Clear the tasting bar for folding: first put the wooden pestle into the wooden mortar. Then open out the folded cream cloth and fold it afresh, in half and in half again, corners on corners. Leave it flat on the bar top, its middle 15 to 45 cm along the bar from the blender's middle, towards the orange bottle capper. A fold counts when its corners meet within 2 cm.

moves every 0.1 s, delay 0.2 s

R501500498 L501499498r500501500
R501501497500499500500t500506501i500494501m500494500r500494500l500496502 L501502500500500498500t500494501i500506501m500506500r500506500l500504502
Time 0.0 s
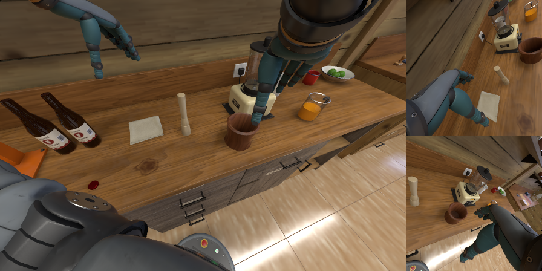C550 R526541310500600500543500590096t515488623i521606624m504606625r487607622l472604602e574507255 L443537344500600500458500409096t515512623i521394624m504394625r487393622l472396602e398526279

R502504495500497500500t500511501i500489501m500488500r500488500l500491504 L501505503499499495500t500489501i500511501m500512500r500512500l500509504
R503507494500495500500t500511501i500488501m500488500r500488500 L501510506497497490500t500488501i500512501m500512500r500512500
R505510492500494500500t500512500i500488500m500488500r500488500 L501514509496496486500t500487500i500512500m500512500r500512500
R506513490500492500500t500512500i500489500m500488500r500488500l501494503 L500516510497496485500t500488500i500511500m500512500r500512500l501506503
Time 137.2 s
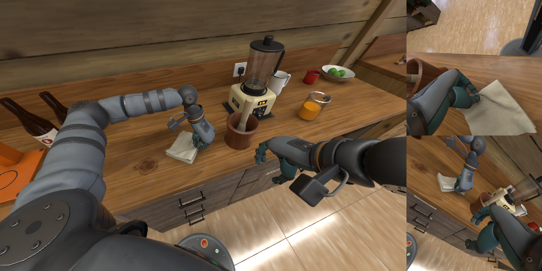C550 R539582294500600500466500594044t515517624i524576626m506576625r490540566l479539560e604547236 L492615334468594515415465540000t515460625i516445626m507455563r490457556l478458551e429557316

hold
hold
hold
hold
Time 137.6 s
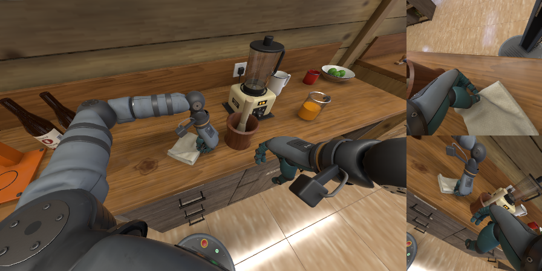C550 R539582294500600500466499594044t515517624i524576626m506576625r490540566l479539560e604548236 L494617333466593516416463540000t515460625i516445626m507455563r490457556l478458551e430557317

L499499500
hold
hold
L499500499
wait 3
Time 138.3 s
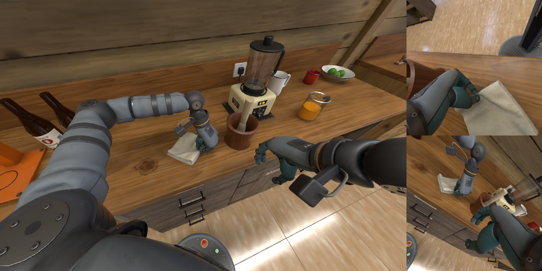C550 R539582294500600500466499594044t515517624i524576626m506576625r490540566l479539560e604548236 L494617334466593516416463540000t515460625i516445626m507455563r490457556l478458551e430557316

Rt500497501i499504501m500497499
Rt500489501i497513501m499483489
Rt500480501i495519501m499470470 L500499499
Rt501478499i495523497m500472460
Rt500481497i494516496m501487466
Rm501499481
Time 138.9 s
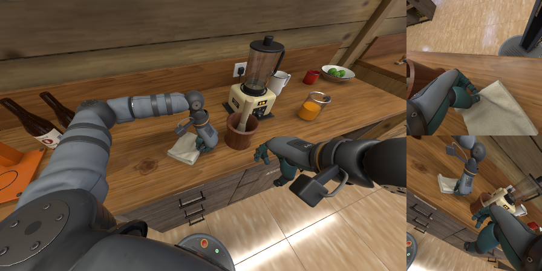C550 R539582294500600500466499594059t515498625i519597627m505547596r490540566l479539560e604548236 L494617334466593516416463540000t515460625i516445626m507455563r490457556l478458551e430557316

Rm500499491
Rm500499495
hold
R497501499t501511502i500496500 L500499499500500499500t501488495i502512495m500500501
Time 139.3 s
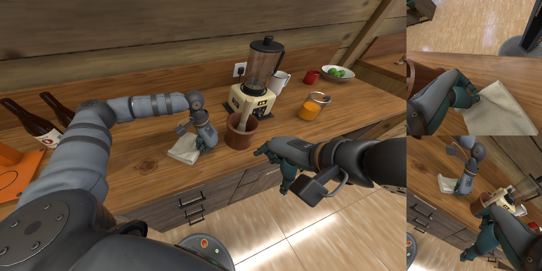C550 R539582294500600500466499594069t515488623i515601625m506544577r490540566l479539560e604548236 L494617334466593516416463540000t515460625i516445626m507455563r490457556l478458551e430557316

R492502500500501501500t501517502i500490500 L499497499499500498500t500499498i500501498m500502503r500502504l501502502
R486503500499502502500t500516501 L499495499498500497500t500512500i499489500m500501506r500503508l500501504
R479505500499503502500t500512500i500495499 L499495499498500497500t500516500i499485500m500501506r500502506l500502505
R475507501499504503500t500511500i500494499 L499495500499500497500t500516500i499485500
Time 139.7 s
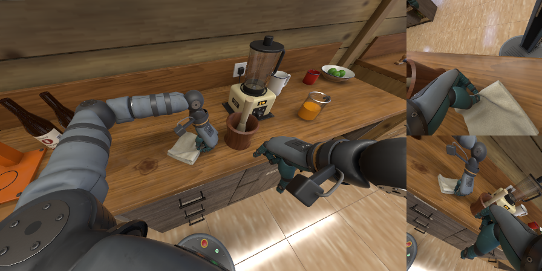C550 R537583294499600500468499595053t515500625i515592627m506544574r490540566l479539560e603548239 L494616334468594515415465540000t515461624i516444625m507456565r490458558l478460552e429557316

R472508501499504504500t500514500i500489500 L498493501499499496500t500508500i499493500r500500502l500500502
R470508501499505504500t500512500i500489500 L497487502497498495500m499500502r500500502l501500502
R470508501499505503500t500510500i500488500 L495480505496497494500r500500502
R470508502500505503500t500508500i500488500 L491479511495495493500m500500502r500500502l501500502
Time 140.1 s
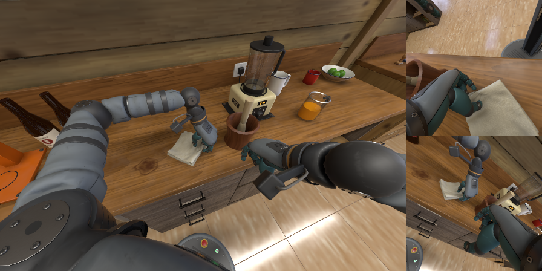C550 R524586295493600498474500597030t515517625i515581626m506544574r490540566l479539560e597549251 L493612334474596511413472540019t515477624i515429625m507456570r490460564l478460557e426557315

R470508503500505504500t500504500 L485483516493494491500t500499500m500500502l500500502
R471509504500505505500t500503499i500495499m500500499r500500499l500500499 L480491521492494490500m500500502
R472509506500505505500t500501500i500497500m500500501r500501500l501500500 L476499525493494490500m500500502
R473509508501506505500t500499500m500500501r500501500l501500500 L474504527493494490500m500500502
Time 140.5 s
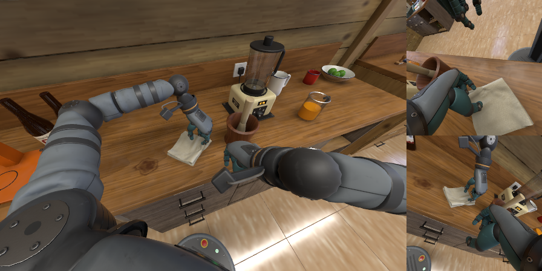C550 R511590297487599498482499598017t515524624i515569625m506544574r490540566l479539560e588551263 L488605341487599500407488534019t515477625i515429625m506457572r490460566l478461559e421556312

R474509509502507506500t500504499i500495499m500500499r500500499l500500499 L473505527493494491500
R474509510502506507500t500501500i500498500m500500499r500499500l499500500 L474505526493494491500
R475509512502506507500t500502500i500497500 L475505526493494491500
R476509513503507507500t500505499i500495499m500500499r500500499l500500499 L478504523494495492500
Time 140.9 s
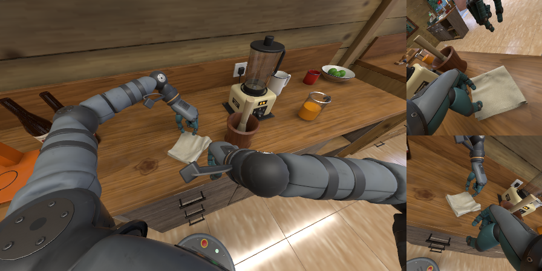C550 R498594301479598501491497600013t515527624i516566625m506543573r490540565l479539559e578556270 L477608353503599488404506526018t515477625i515429625m506457574r490460566l478461559e421559311

R475509513503507507500t500501500i500499500m500500501r500501500l501500500 L482503517496496494500
R475509513503507507500i500502500 L489502510498497496500
R476510513503507508500r500500501 L495500503499499498500
R478510514502507508500
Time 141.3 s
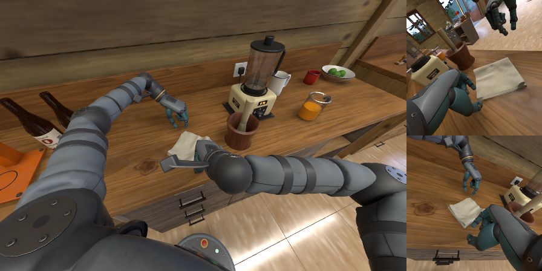C550 R488598307470595507501493600010t515529624i516564625m506543574r490540565l479539559e568562275 L469609361513597482403517519018t515477625i515429625m506457574r490460566l478461559e428561314

R479510516502507507500i499501500
R480511518503507507500
R481512519503506507500
R483511519503506506500
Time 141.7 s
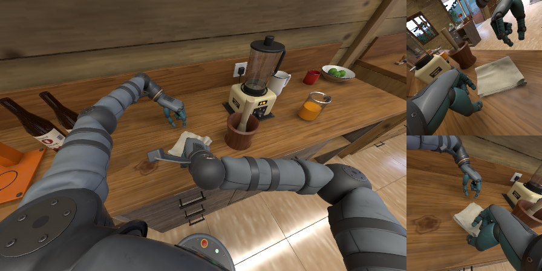C550 R478602315461591513512491599012t515527624i515566625m506543574r490540566l479539559e559568277 L469609362514597481404518519018t515477625i515429625m506457574r490460566l478461559e429561315

R484510518502506506500
R487509514502505506500 L501499497
R490507511502504504500
R494504506501503502500
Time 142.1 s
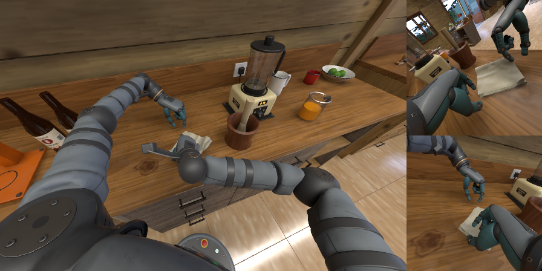C550 R470608324454587520522490597013t515527624i515566625m506543574r490540566l479539559e552573277 L469609362514597481403518519018t515477625i515429625m506457574r490460566l478461559e429561315

R498501501
R501500499
hold
hold
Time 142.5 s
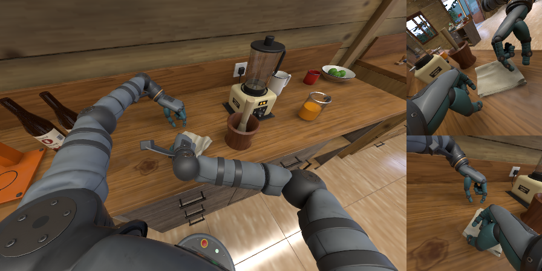C550 R467609327453585522526489596013t515527624i515566625m506543574r490540566l479539559e550574277 L469609361514597481403518519018t515477625i515429625m506457574r490460566l478461559e429561315

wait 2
L501499496
hold
L501499496
hold
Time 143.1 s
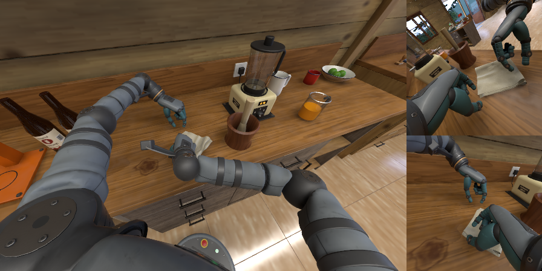C550 R468609327453585522525489596013t515527624i515566625m506543574r490540566l479539559e550574277 L469609361514597481403518519018t515477625i515429625m506457574r490460566l478461559e429561315

hold
R497505503
R494511507
R494513506
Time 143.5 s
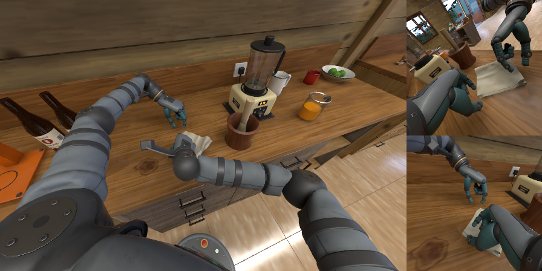C550 R467609327453585522525489596013t515527624i515566625m506543574r490540566l479539559e549574277 L469609361514597481403518519018t515477625i515429625m506457574r490460566l478461559e428561314

R496512504
R497510502501500501500
R498508500
R499504499
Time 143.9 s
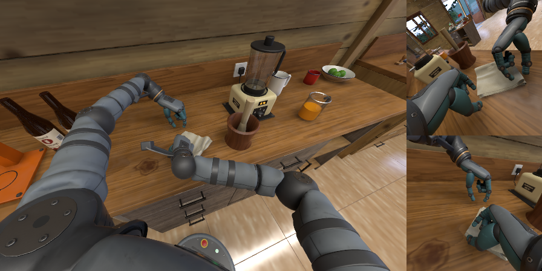C550 R465615330453585522525489596013t515527624i515566625m506543574r490540566l479539559e547576276 L469609361514597481403518519018t515477625i515429625m506457574r490460566l478461559e428561314

R500501499
hold
hold
Rt500502500i500498500
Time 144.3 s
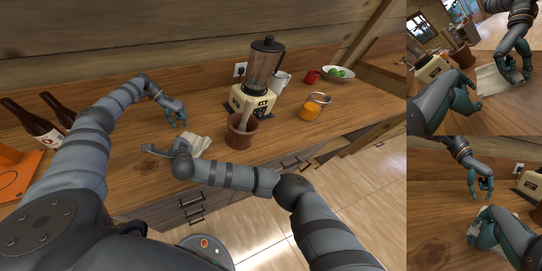C550 R464617330452585523525489596013t515527624i515566625m506543574r490540566l479539559e546577276 L469609361514597481403518519018t515477625i515429625m506457574r490460566l478461559e428561314

Rt500504500i500496500
Ri500496500
Rt500504500i501496500
Rt500503500i501496500
Rt500503500i501496500
Rt500503500i500496500
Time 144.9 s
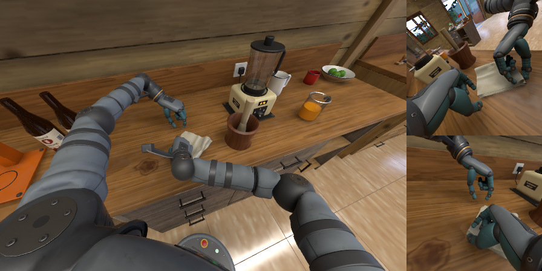C550 R464617330452585523525489596006t515532624i516562625m506543574r490540566l479539559e546577276 L469609361514597481403518519018t515477625i515429625m506457574r490460566l478461559e428561314

Rt500503500i500496500
Rt500503500i500496500
Rt499503500i500495500
Rt499504500i500495500
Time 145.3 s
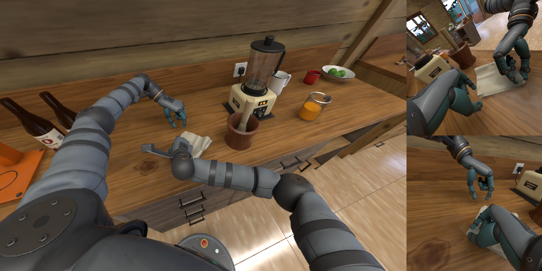C550 R464617330452585523525489596000t515535624i516557625m506543574r490540566l479539559e546577276 L469609361514597481403518519018t515477625i515429625m506457574r490460566l478461559e428561314

Rt500504500i501495499
Rt500504500i501494499
Rt500506500
Rt500507500
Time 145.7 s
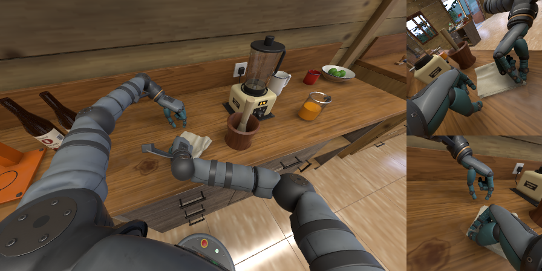C550 R464617330452585523525489596000t515537625i516554626m506543574r490540566l479539559e546577276 L469609361514597481403518519018t515477625i515429625m506457574r490460566l478461559e428561314

Ri500496499
Rt501509497i502491497m500500499r500500499
Rt501513495i502485495m500500497r500500497l500500498
Rt502515494i503483494
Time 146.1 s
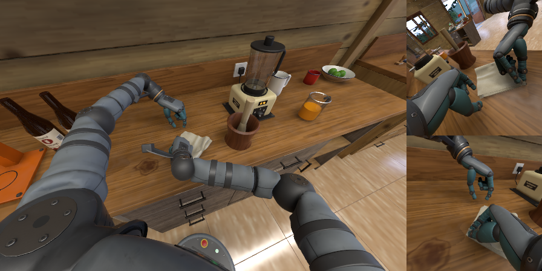C550 R464617330452585523525489596000t514539626i516555627m506543574r490540566l479539559e546577276 L469609361514597481403518519018t515477625i515429625m506457574r490460566l478461559e428561314

Rm500500497r500500497l501500497
R501498499m500500497r500500497
Rm500500497l501501498
R501498499m500500497r500500497l500500498
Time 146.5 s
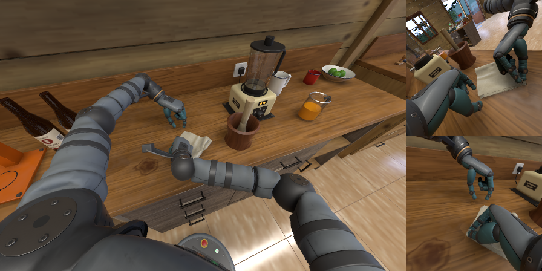C550 R464617330452585523525489596000t515538626i517553626m506544571r490540563l479539557e546577276 L469609361514597481403518519018t515477625i515429625m506457574r490460566l478461559e428561314

R500498498m500500497l500500498
R500498498m500500497r500500497l500500498
Rm500500497l500501498
Rm500500497r499501498l500501498
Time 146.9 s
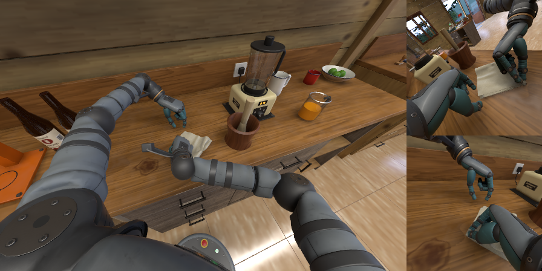C550 R464616330452585523525489596000t515538626i517553626m506544567r491540560l479539554e546577276 L469609361514597481403518519018t515477625i515429625m506457574r490460566l478461559e428561314

Rm500501498
R501499499m500501498l500501499
Rm500501499r500501499
Rl500501499
Rr500501499
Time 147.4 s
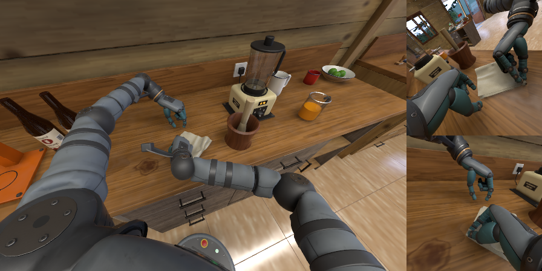C550 R464616330452585523525489596000t515538626i517553626m506545563r490541557l478542551e546577276 L469609361514597481403518519018t515477625i515429625m506457574r490460566l478461559e428561314

Rr500502499
R501498499
R501490503500498500500
R502482507499496500500
R503477511499495501500e504489504 L501499498
R503474514499494501500
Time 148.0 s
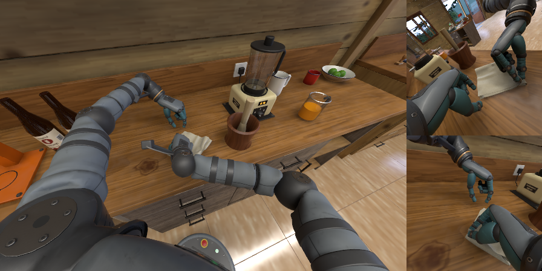C550 R465612332452585521523489597000t515538626i517553626m506545563r490543556l478542551e547574277 L469609361514597481403518519018t515477625i515429625m506457574r490460566l478461559e428561314

R503474516500494500500
R503475517500494500500e501475507
R502477516499494501500e501473506
R502480514500495501500e500479504
